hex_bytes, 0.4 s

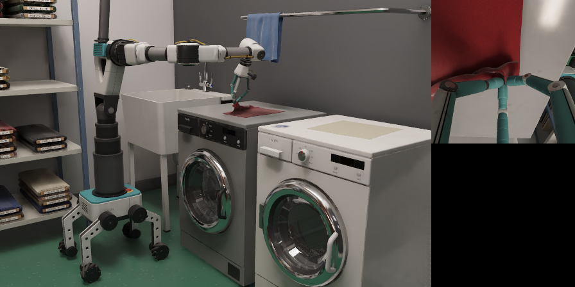R 102 322 2319, -21 94 25, -97 -16 -20, 1, tips 0 -6 199, 9 5 199, -4 1 200. Base. Camera 1242, 0 23 97, 100 0 0

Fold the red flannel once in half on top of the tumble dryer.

97B71984C6FB63E80CE89800800800800800800800800800800800800
